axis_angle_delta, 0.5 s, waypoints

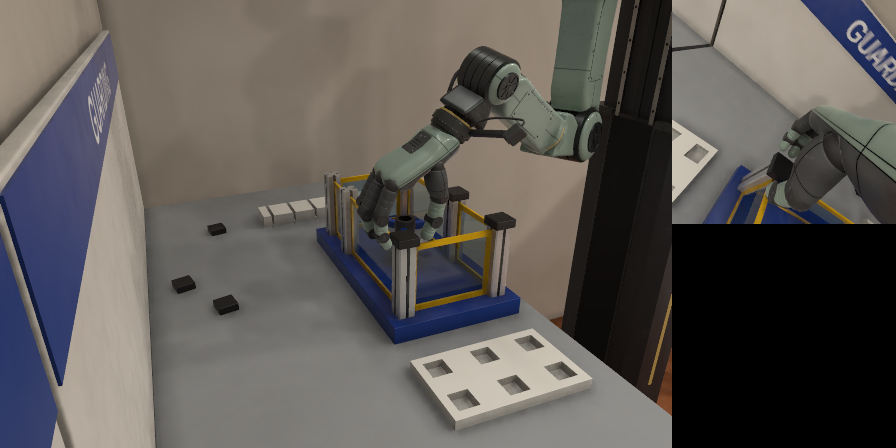R 474 171 181, 3 -6 -100, 100 8 3, 53, tips 19 20 148, 27 92 150, 5 92 150, -16 92 145. Base. Camera 742 873 532, -20 -89 -41, -97 23 -4

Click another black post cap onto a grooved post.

position: -0.1 0.0 1.8; gripper: 5.3; thumb: 0.0 0.0 0.0; index: 0.0 0.0 0.0; middle: 0.0 0.0 0.0; ring: 0.0 0.0 0.0
base: 0.1 0.0 0.0
